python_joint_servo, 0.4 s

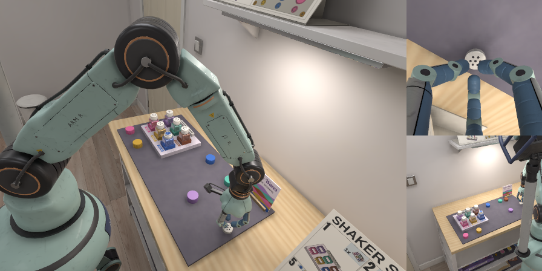R joints 29 36 105 3 36 -36, 427 -238 56, -1 0 -100, 100 8 -1, 14, tips 0 -16 146, 12 7 145, -13 7 145. Torso joints 315. Base. Camera 89 -485 685, 49 64 -60, 84 -54 10
arm.servo_j([0.500, 0.621, 1.832, 0.059, 0.627, -0.626])
arm.gripper.move(0.014)
arm.move_thumb(0.000, -0.016, 0.146)
arm.move_index(0.012, 0.007, 0.145)
arm.move_middle(-0.013, 0.007, 0.145)
torso.move(0.315)
base.move(0.000, 0.000, 0.000)

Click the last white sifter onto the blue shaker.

arm.servo_j([0.495, 0.624, 1.820, 0.059, 0.635, -0.624])
arm.gripper.move(0.048)
arm.move_thumb(0.000, -0.032, 0.147)
arm.move_index(0.028, 0.016, 0.146)
arm.move_middle(-0.028, 0.016, 0.146)
